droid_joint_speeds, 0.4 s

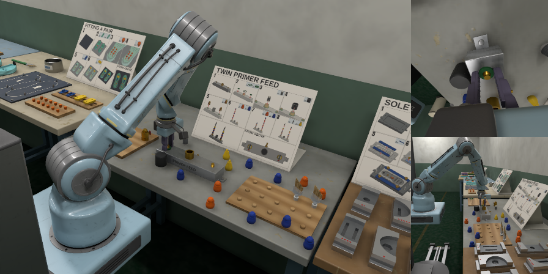R joints 21 46 46 119 -68 45 -39, 490 93 48, 0 0 -100, 100 0 0, 24. Torso joints 506. Base. Camera -341 -562 662, 76 45 -47, 54 -84 7

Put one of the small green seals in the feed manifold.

[0.00, 0.00, 0.01, -0.01, 0.02, 0.04, -0.04, 0.50, 0.000, 0.000, 0.000, 0.000]
